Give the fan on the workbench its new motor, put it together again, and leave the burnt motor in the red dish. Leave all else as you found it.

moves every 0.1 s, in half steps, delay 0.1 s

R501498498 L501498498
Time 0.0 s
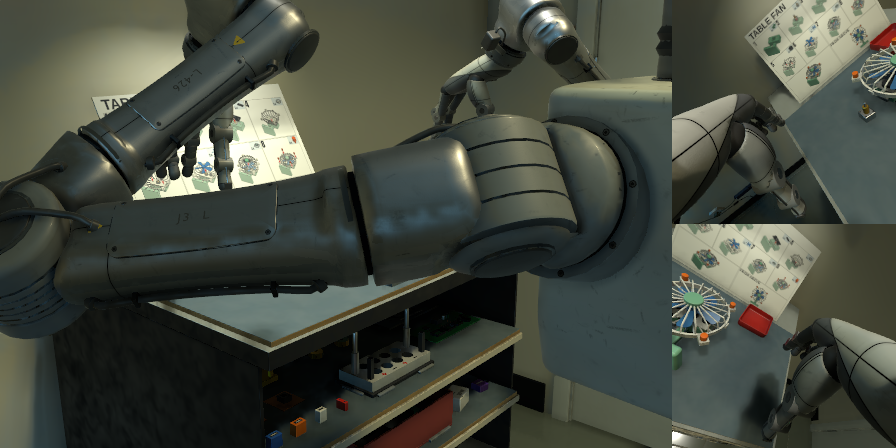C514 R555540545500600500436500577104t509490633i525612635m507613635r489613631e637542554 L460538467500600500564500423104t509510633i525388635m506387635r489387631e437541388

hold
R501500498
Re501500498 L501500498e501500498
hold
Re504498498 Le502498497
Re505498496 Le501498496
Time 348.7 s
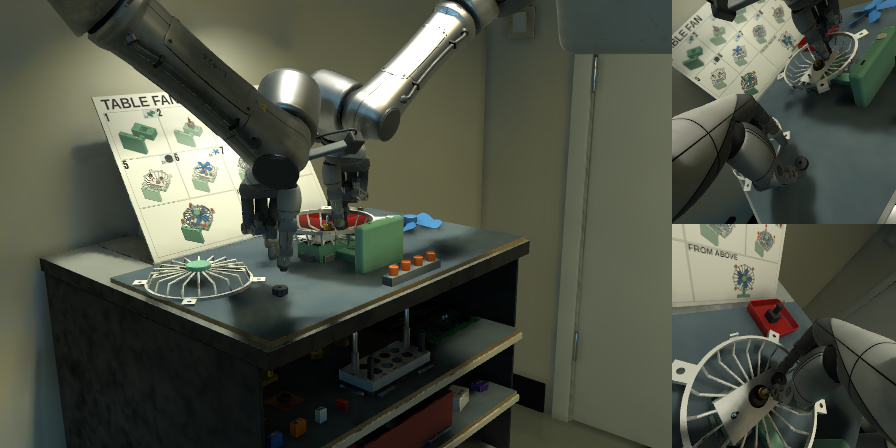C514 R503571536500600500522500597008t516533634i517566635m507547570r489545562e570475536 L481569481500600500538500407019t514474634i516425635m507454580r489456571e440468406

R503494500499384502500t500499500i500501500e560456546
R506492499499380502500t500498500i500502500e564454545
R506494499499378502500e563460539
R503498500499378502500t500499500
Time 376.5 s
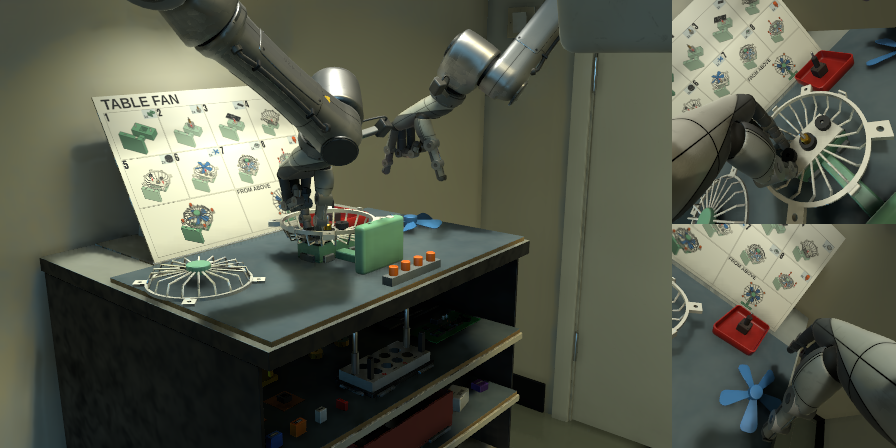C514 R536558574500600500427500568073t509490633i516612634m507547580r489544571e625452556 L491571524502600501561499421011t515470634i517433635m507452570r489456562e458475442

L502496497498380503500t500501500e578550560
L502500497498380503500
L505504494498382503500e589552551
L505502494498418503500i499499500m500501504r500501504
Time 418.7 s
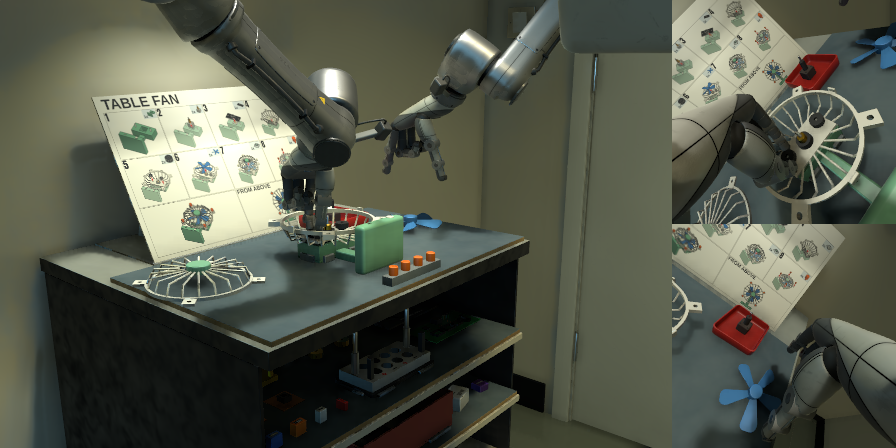C514 R537558574500600500427500568073t509490633i516612634m507547580r489544571e625452556 L492571524499600499531500405007t516467634i517436635m507453574r489456566e456471440

L497498498t501484495m500500497r500499497
Lt501484495i503517494m500500497r500499497
Lt501484495m500499497
Lt501488497i502512496m500500499
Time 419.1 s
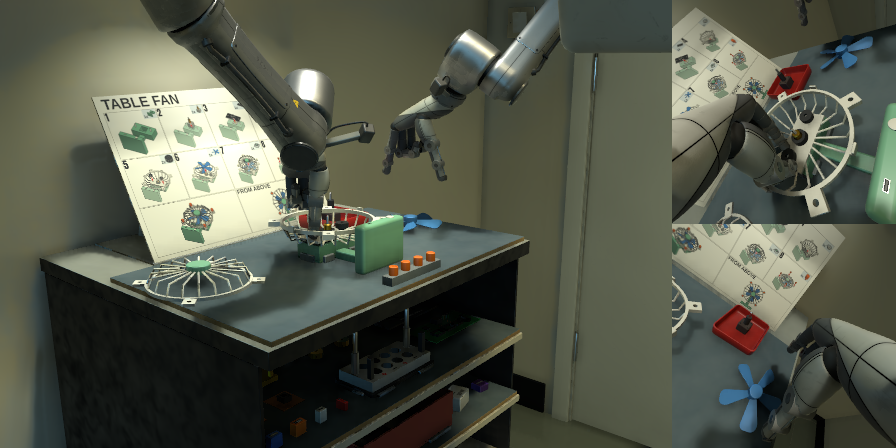C514 R537558574500600500427500568073t509490633i516612634m507547580r489544571e625452556 L492571524500600500512500401006t516466634i517435635m507452570r489455562e454469438

Lt500497499i500504499m500500501r500500501
L498498499500488500500t500501500i499500500
L498498499500446500500i500499500
L497498498500402500500i500499500m500500501e533536533
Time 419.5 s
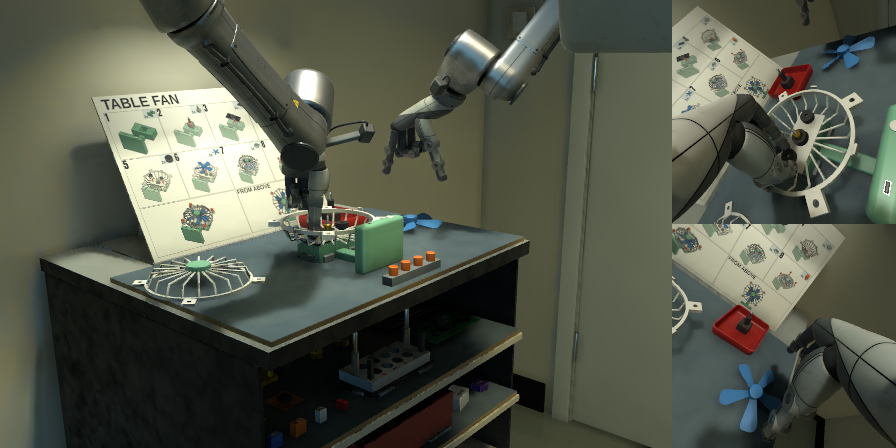C514 R537558574500600500427500568073t509490633i516612634m507547580r489544571e625452556 L492571524500600500516500401008t516468634i517434635m507452570r489454561e454470438

L500496497500382500500t500500499i500499500
L501492498499380502500t500502500i500497500e562546558
L504494498499380502500e572548561
L504498498499380504500t500501500
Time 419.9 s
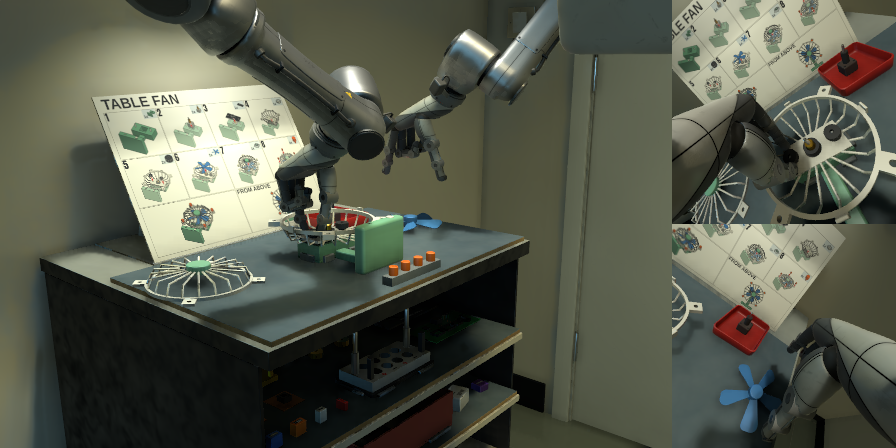C514 R536558574500600500427500568073t509490633i516612634m507547580r489544571e625452556 L491571524502600501574499433011t515470634i517433635m507452570r489454562e462478445

L502502497498378503500e588556556
L504504495498390503500
L505502494498434503500t500499500i499498500m500501503r500502504
L504500495499476502500m500502504r500501506
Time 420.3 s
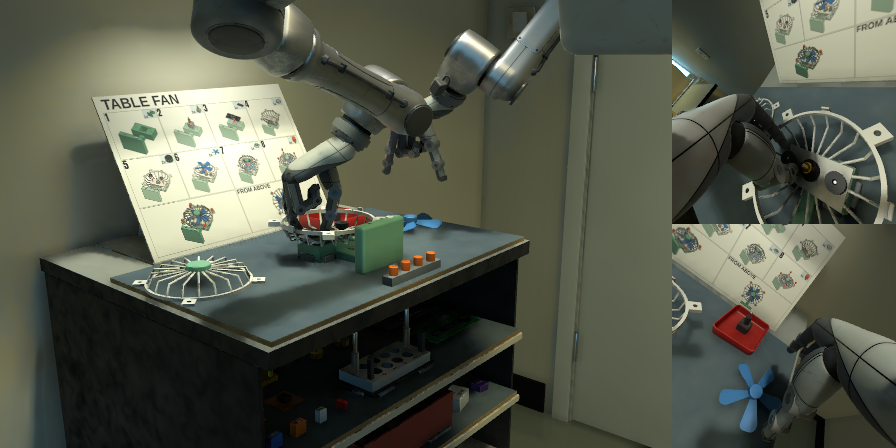C514 R537558574500600500427500568073t509490633i516612634m507547580r489544571e625452556 L491571524501600501597499523014t515471634i517430636m507452571r489454562e478489455

L501498496m500502504r500501506
Lm500501503r500501504
Lr500501503
Lt500499500i500503500m499498505r500500503
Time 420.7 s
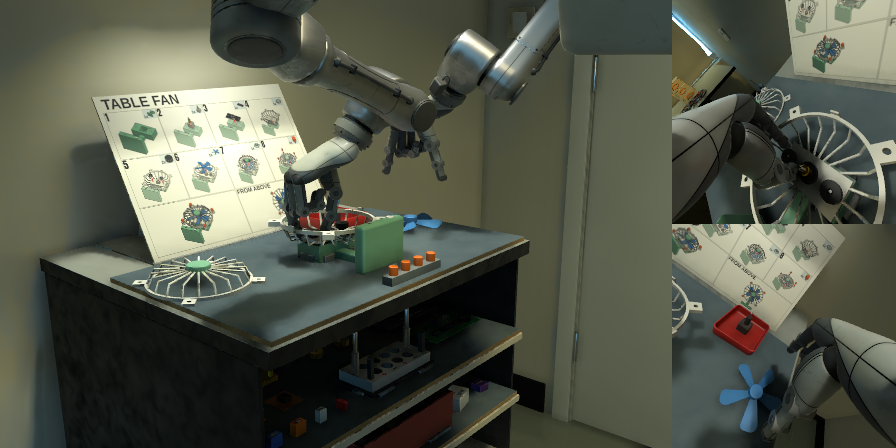C514 R536558574500600500427500568073t509490633i516612634m507547580r489544571e625452556 L491571523500600501595500533013t515470634i516428636m507455575r489456568e480490456

Lt501496500i501506500r500500502
hold
Li501506500
L500498497500502500500t500502500i500504500
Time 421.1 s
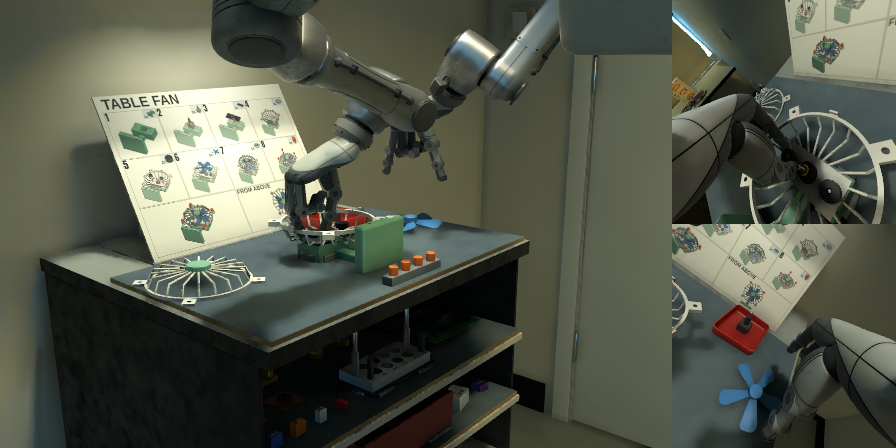C514 R537558574500600500427500568073t509490633i516612634m507547580r489544571e625452556 L492571524500600500595500533009t516468634i517433636m507453580r489457571e480490456

Lt500496499i500505498
L500498497500516500500t501490497i501510496m500500497r500500497
L500498497500558500500t501485496i502514495e464476485
L498498499500598500500t501487496m500500497r500500497
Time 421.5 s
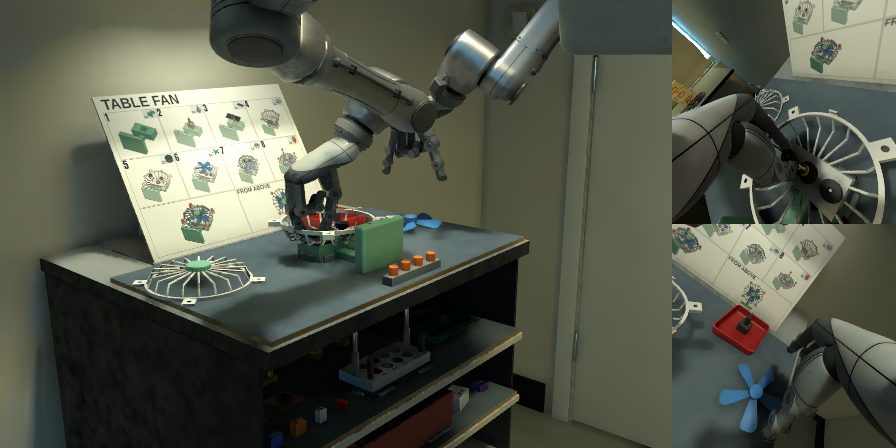C514 R537558574500600500427500568073t509490633i516612634m507547580r489544571e625452556 L491571524500600500596500528008t516468634i517435635m506452579r489457571e480490456

L498498499500616500500t501487497m500500497r500500497e428448459
L500498497501620498500t501487497m500500497r500500497
L500498497501620498500t501486497m500500497r500500497e430446446
L500498497501620498500t501486496m500500497r500499497
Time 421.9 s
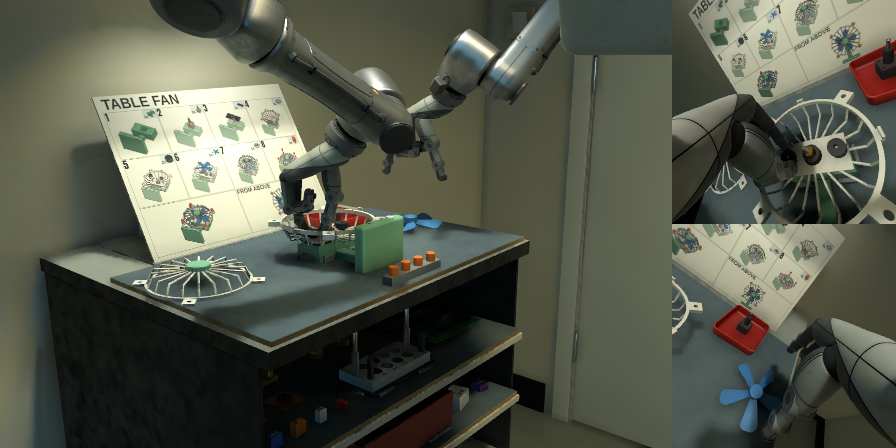C514 R537558574500600500427500568073t509490633i516612634m507547580r489544571e625452556 L491571524499600500587501451007t516468634i517436635m507452575r489457566e466480448

L500498497500620497500t501486496m500500497r500499497e450454454
L499498494500606497500t501486496m500500497r500499497
L499498494502562497500t501486496m500500497
L498498496502520497500t501487496m500500497r500499498
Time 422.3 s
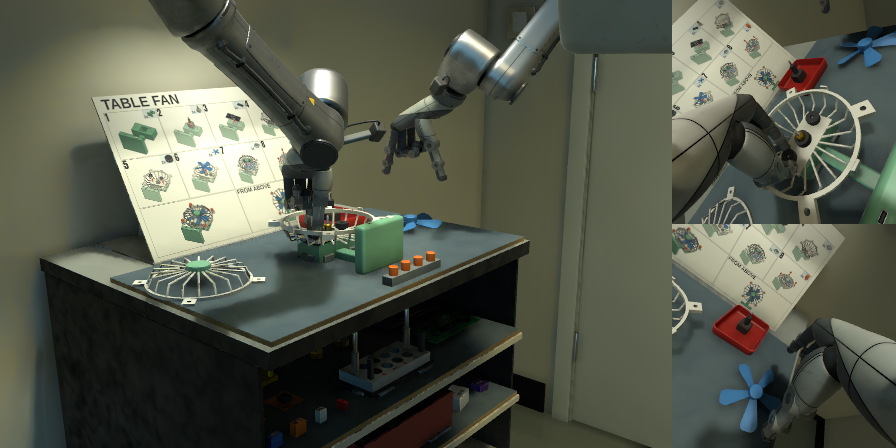C514 R537558574500600500427500568073t509490633i516612634m507547580r489544571e625452556 L492571524499600500521500402007t516467634i517436635m507452572r489456562e455470439

Lt500488496m500500497
Lt500488496r500498499
Lt500489497i502511496
Lt500495499i501505499r499500500
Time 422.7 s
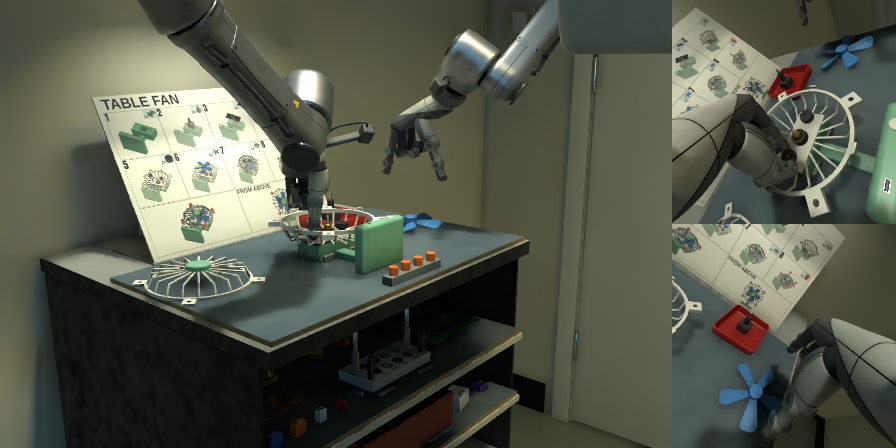C514 R537558574500600500427500568073t509490633i516612634m507547580r489544571e625452556 L492571524500600500512500401007t516467634i517435635m507452569r489455561e454470438

L498498496498496499500t500500501i500499500m500500501r500501501
L497498498498460499500t500501500e512508514
L498498499500414500500e528528529
L501496498502386501500t500501500i500499500e544540544
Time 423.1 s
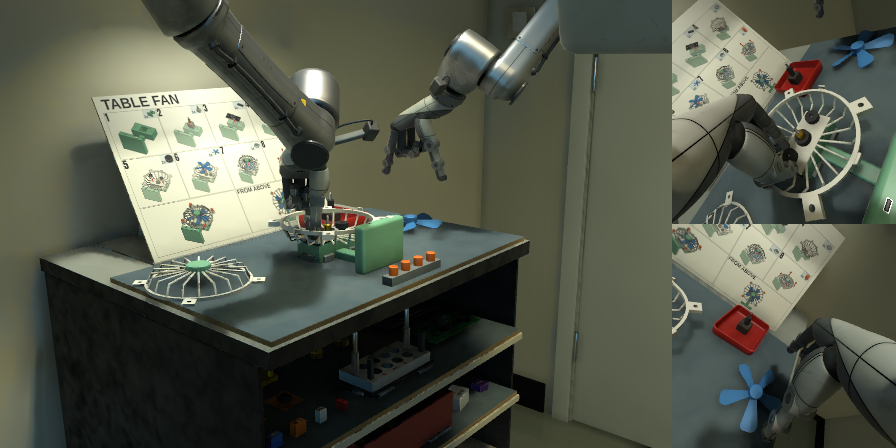C514 R536558574500600500427500568073t509490633i516612634m507547580r489544571e625452556 L491571524501600500533500405010t515469634i517434636m507452569r489454561e455471438

L502492497500380503500t500501500i500498500
L502492497499380502500t500502499i500496500e569552558
L502496497499380502500i499497500e578552560
L504500498498380503500
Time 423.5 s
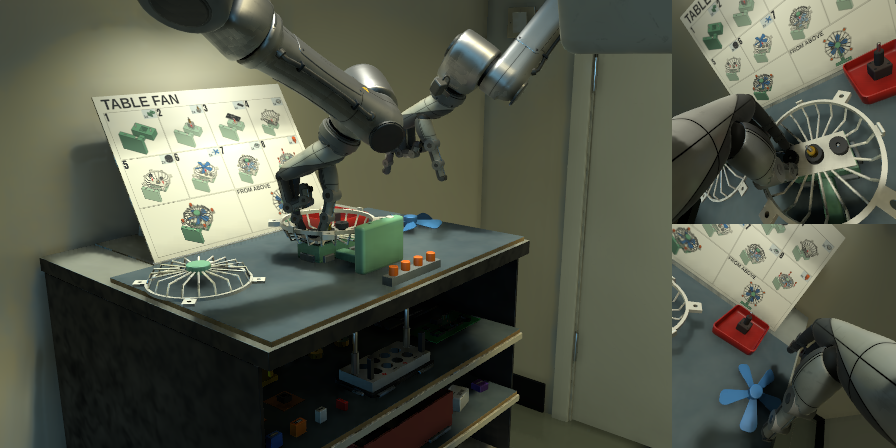C514 R537558574500600500427500568073t509490633i516612634m507547580r489544571e625452556 L491570524502600501593499464013t515471634i517431636m507452569r489454561e464480447

L504504495498382503500e591554552
L505502494498418503500t500499501i500498500m500502503r500501504
L504500495498466503500m500502505r500501506
Lm500502506r500501506
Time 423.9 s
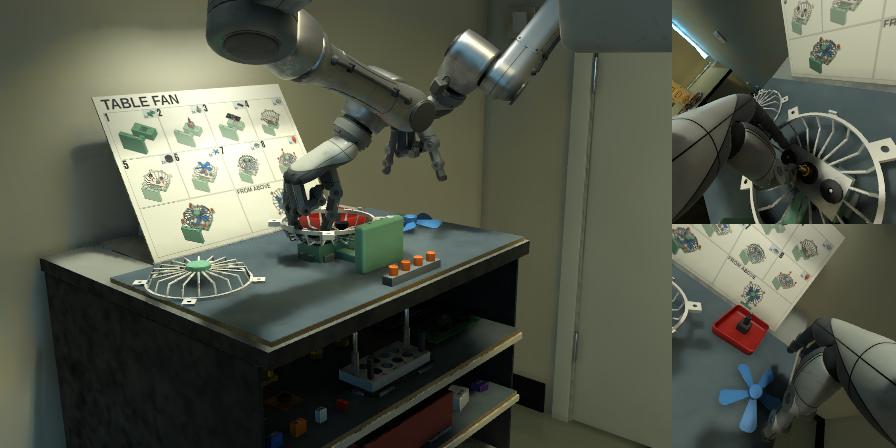C514 R537558574500600500427500568073t509490633i516612634m507547580r489544571e625452556 L491571524500600501595500532014t515471634i516429636m507453571r489455563e479489456

Lm500499507r500501505
Lm500498504r500501504
Lt500498500i500502500m500499504r500501503
Lt501495500i500506500r500500502
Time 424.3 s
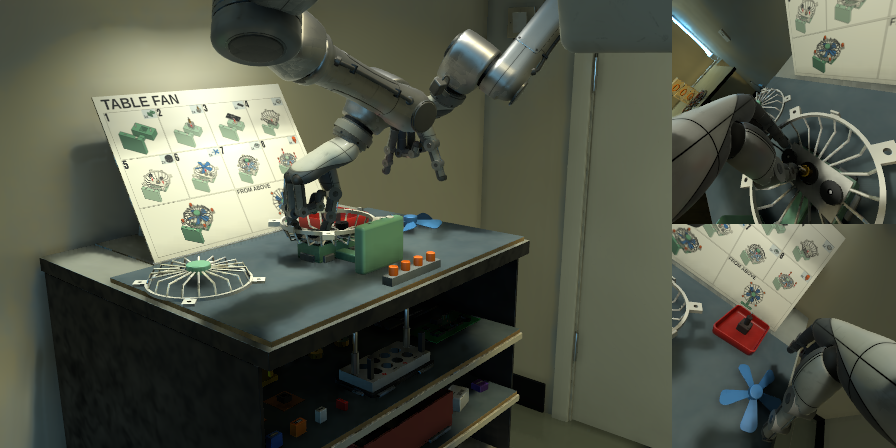C514 R536558574500600500427500568073t509490633i516612634m507547580r489544571e625452556 L491571524500600500595500532014t515471634i516428636m507453578r489457570e481490456

Lt501495500
Lt500500499i500506500
Lt500501500i501506500
L500498497t501496499i501504499
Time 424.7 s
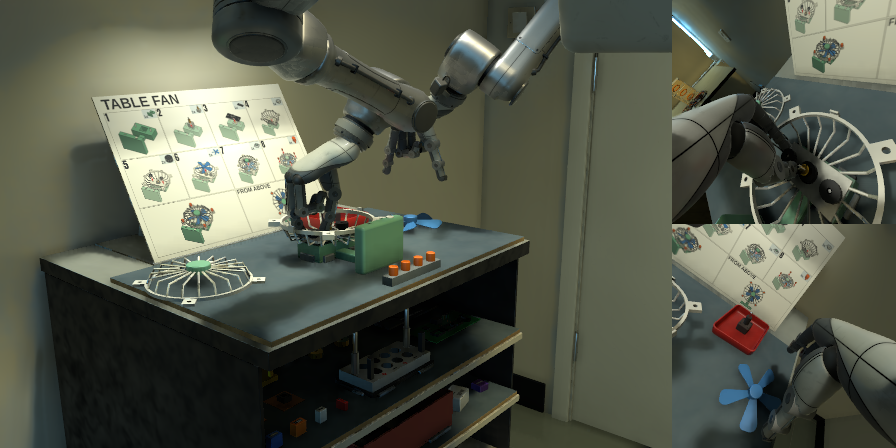C514 R537558574500600500427500568073t509490633i516612634m507547580r489544571e625452556 L491571524499600500595500532009t515469634i516433636m507453580r489456571e481490457

L501498498500510500500t501488498i501508497m500500498r500500498
L501498498500550500500t502483495i502512495m500500496r500500497
L498498499501594498500t502484495i502514495r500500497e438464470
L498498499501614498500t501487496i502512496m500500497r500500497
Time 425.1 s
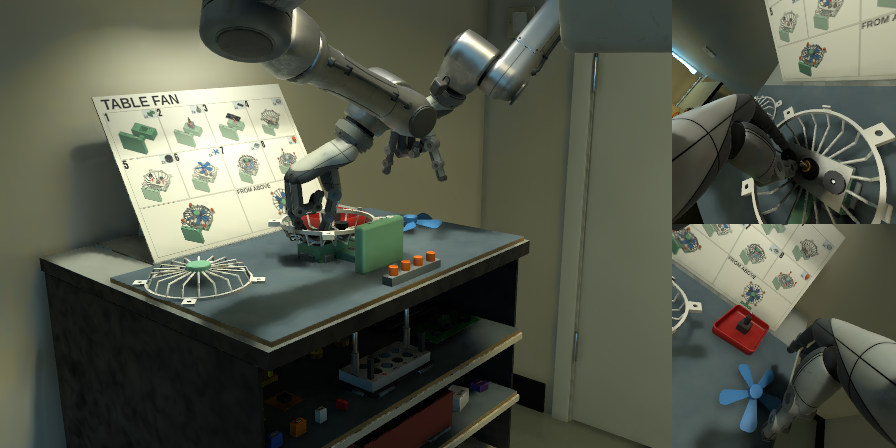C514 R537558574500600500427500568073t509490633i516612634m507547580r489544571e625452556 L492571524499600500600501508006t516466634i517435635m507453577r489456569e478489455

L497496498501620498500t501486496i502513495m500500497r500500497e425448453
L498496499501620498500t501485496m500500497r500500497e429444448
L500498497501620498500t501485496i502512496m500500497r500500497e438446450
L500496497501620498500t501485496m500500497r500499497
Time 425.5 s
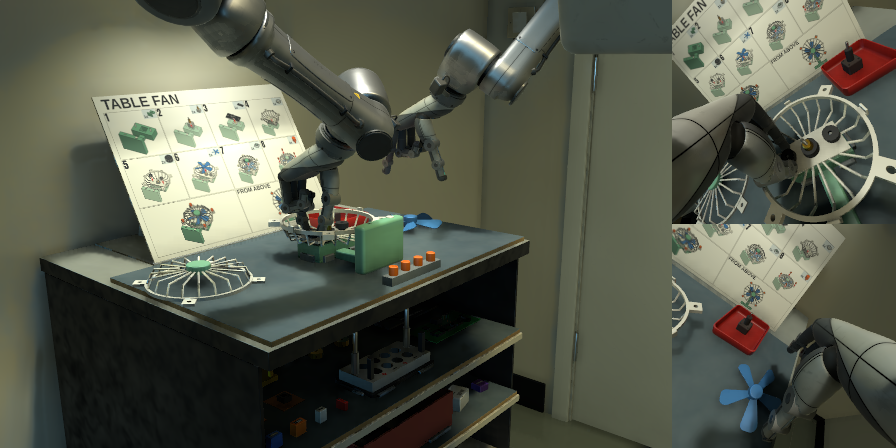C514 R537558574500600500427500568073t509490633i516612634m507547580r489544571e625452556 L492571524500600500578500437007t516467634i517436635m507453574r489456566e463478446

L500496497501614498500t501485496m500500497r500499497e459456461
L498498496501572498500t501486496m500500497r500499497
L496496495500526497500t501486496m500500497r500499498
Lt501486496i502513496m500499498
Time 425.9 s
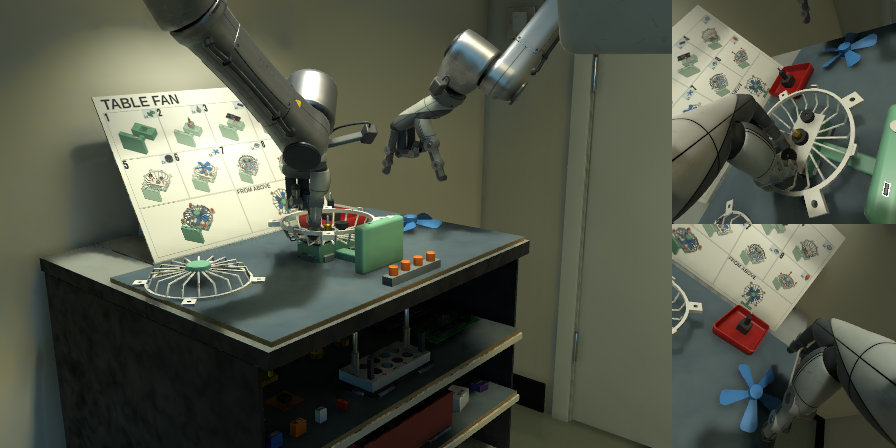C514 R536558574500600500427500568073t509490633i516612634m507547580r489544571e625452556 L492571524499600500513500401006t516466634i517435635m507453570r489455562e455469439

L498498499t501486496i502514495r500498499
L498498499501500498500t501486496
Lt501486496
R500508497t501505501i500493501 Lt500493498i501507498
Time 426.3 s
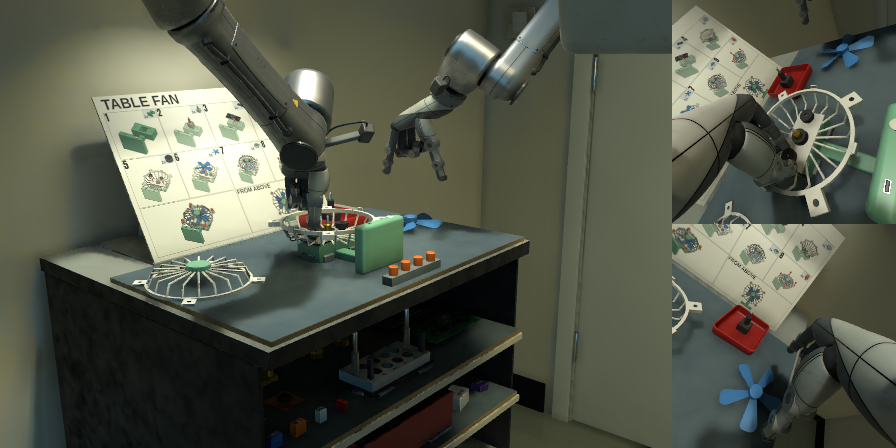C514 R537558574500600500427500568073t509490633i516612634m507547580r489544571e625452556 L492571524500600500513500401007t516466634i517435635m507452568r489453560e454469439

R500524500t501509501i500490501 Lt500501500i500500501r500501500
R503538500t502511500i501488500e486532499 Li500499500
R501546498t501510500i500490500
R500538497t502509499i500490496 L500488497t500500499i500499499
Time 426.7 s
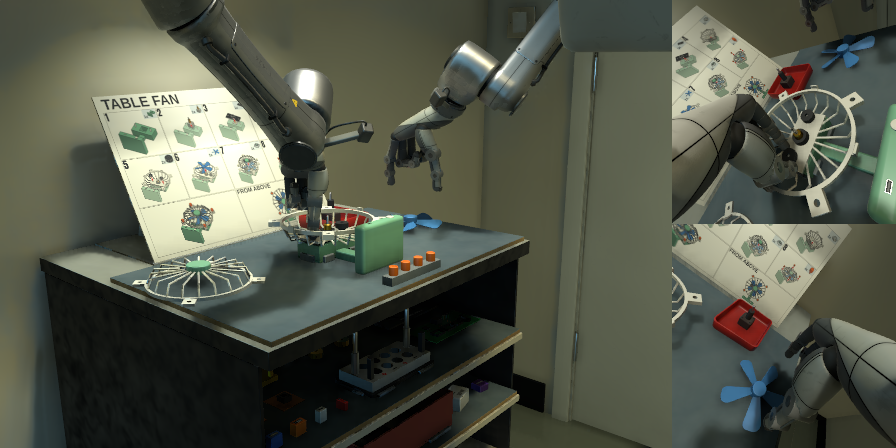C514 R537564574500600500427500568056t510501634i516599635m507547580r489544571e624456556 L492571524500600500513500401010t515468634i517433636m507452568r489454560e454469438

R501518496t502509496i500490493 L500472497t500501500
Rt502510492i500490490 L498450496500494500500t500503500i500496500
Rt502510490i500491492 L493434489500484500500m500500502r500501504
Rt502510492i500496495 L474434478500476500500t500501500m500500505r500502506
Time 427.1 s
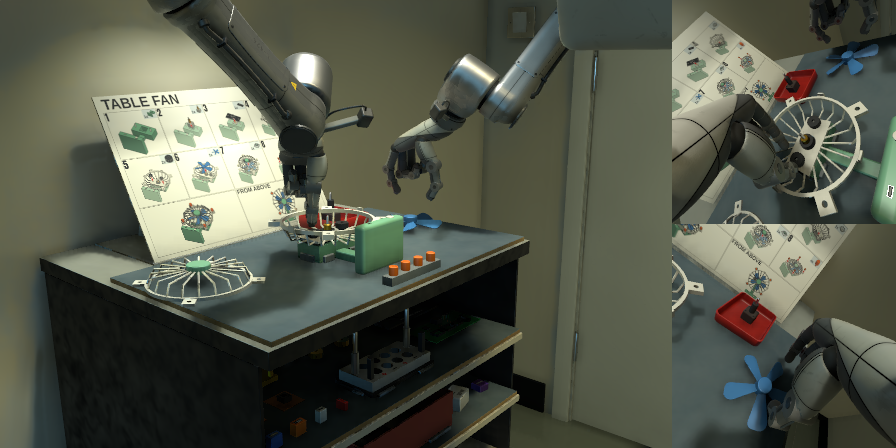C514 R537568574500600500427500568036t513514628i516585626m507547580r489544571e624460555 L491564524500600500516500401013t515470634i517431635m507452568r489454560e453464438

R500498497t502508496i501496499 L445450460500472500500m500501504r500503507e474460465
Rt500501499i500496500 L420472443500468500500i499499500m499501507r500501506e468474447
Rt500498500 L406488432500464500500m499500505r500500505e466486436
Rt500499500i500498500 L403496430500464500500e470492437
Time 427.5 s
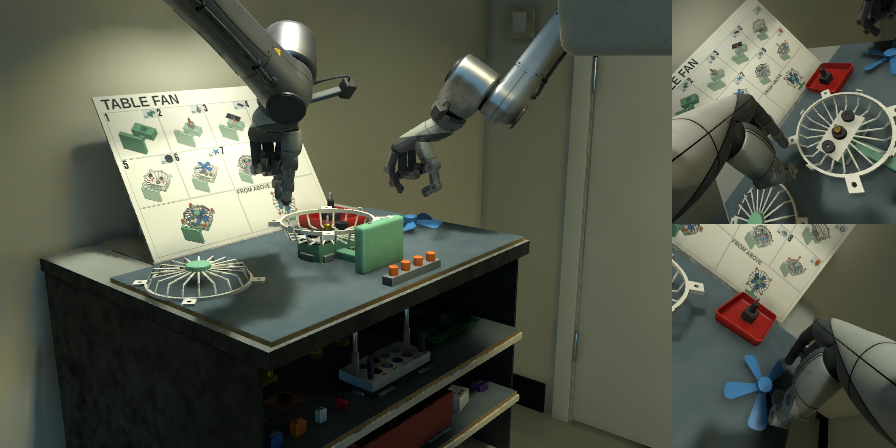C514 R537568574500600500427500568026t515521623i517579624m507547580r489544571e624461555 L478555515500600501538501407014t515470634i516428635m507453575r489457569e447456430

Rt500502500 L403498430500464500500m500500502
Rt501504500 L412502434498464499500m500500502
Rt500501500i500498499 L424502444499466502500m500500502e486500456
Rt500502500i500501500 L440508456499470502500m500500502e492502474
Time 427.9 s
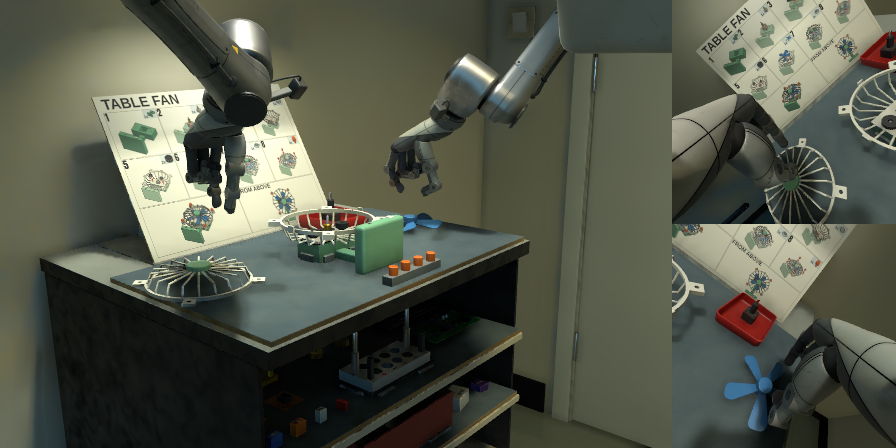C514 R537568574500600500427500568024t515522623i517578624m507547580r489544571e624460555 L458555501501600501561500421014t515470634i516428635m507453578r489456571e441455414

Ri500501500 L456516469499474502500m500500502e497510488
L475516480499482502500
L490508490
L500502497500498500500
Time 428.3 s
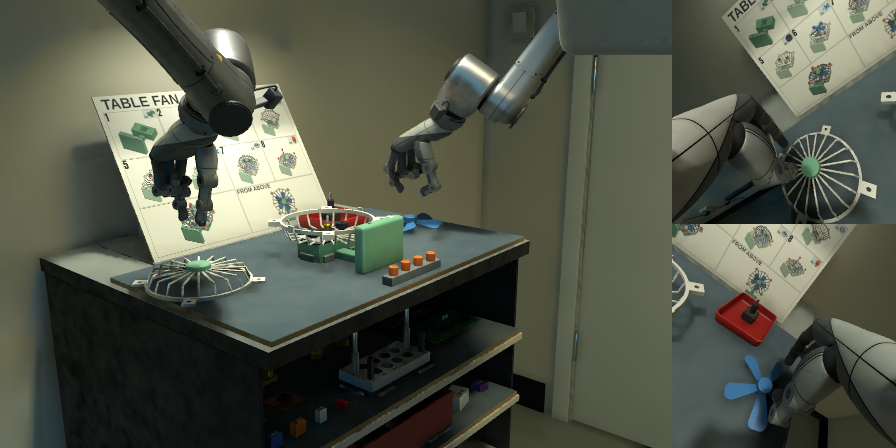C514 R537568574500600500427500568023t515523623i517578624m507547580r489544571e624461555 L450558495500600501573500432014t515470634i516428635m507453580r489456571e440456410

hold
hold
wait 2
Lt499504501i500495501
Lt497516502i499482502
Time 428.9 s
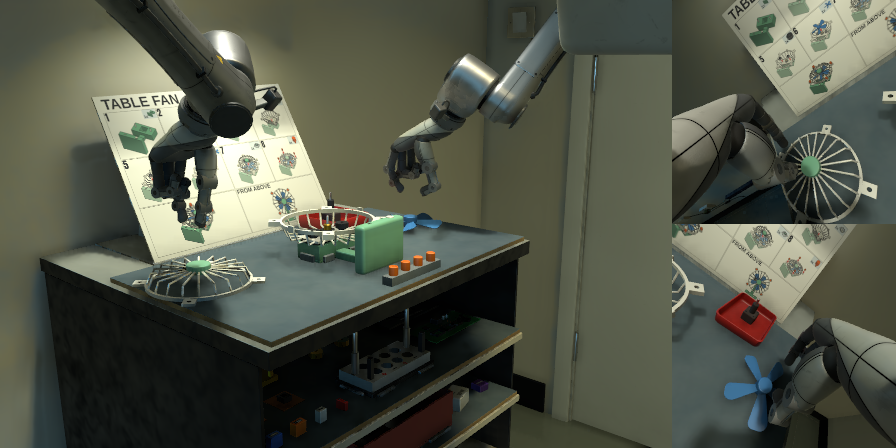C514 R537568574500600500427500568023t515523623i517578624m507547580r489544571e624461555 L450558495500600501573500432014t515470634i516427635m507453580r489456571e440457410

Lt495530501i500469500
Lt495533498i501468497
Lt496524497i501479497
hold
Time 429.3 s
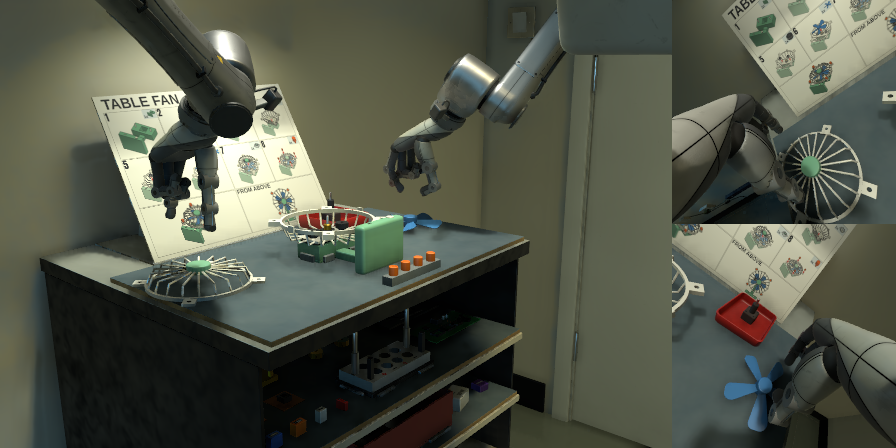C514 R537568574500600500427500568023t515523623i517578624m507547580r489544571e624461555 L450558495500600501573500432063t510503635i516393635m507453580r489456571e440457410

hold
hold
R498514496
R498530493
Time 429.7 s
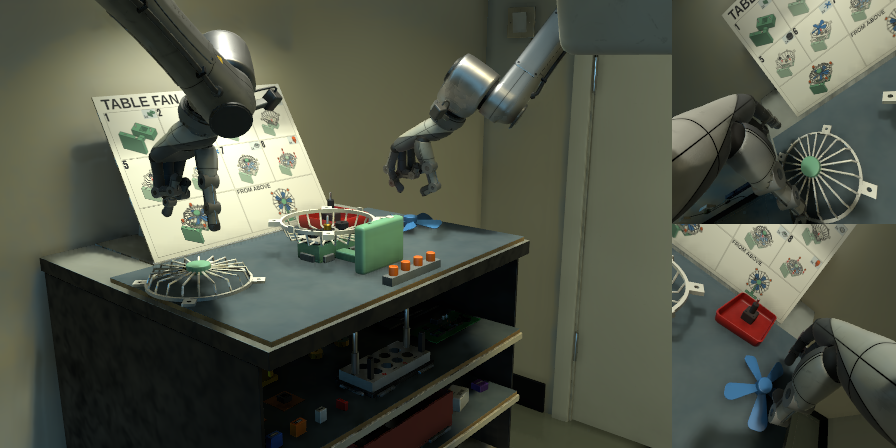C514 R537568574500600500427500568023t515523623i517578624m507547580r489544571e624461555 L450558495500600501573500432073t509510633i516388634m507453580r489456571e440457410

R499540494
R501540498
R502534497e486532495
R501522498
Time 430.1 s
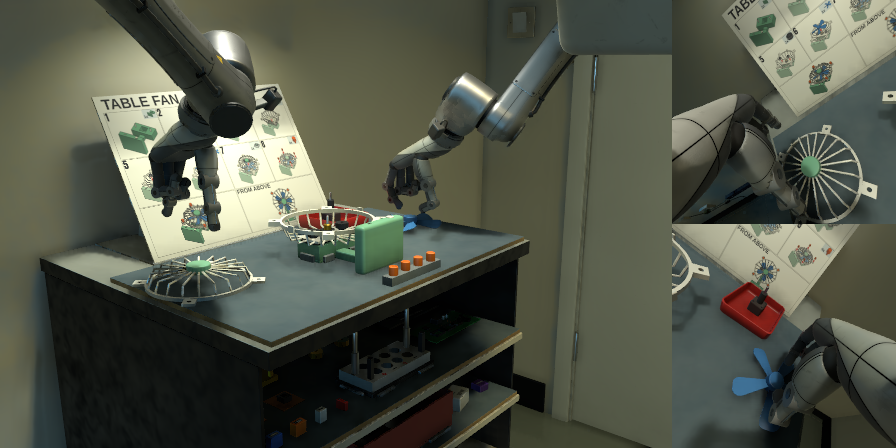C514 R536577574500600499427500568023t515523623i517578624m507547580r489544571e622468554 L450558496500600501573500432073t509510633i516388634m507453580r489456571e440457410

R501510498
hold
hold
Rt500502500i500498500
Rt501505500i501495500
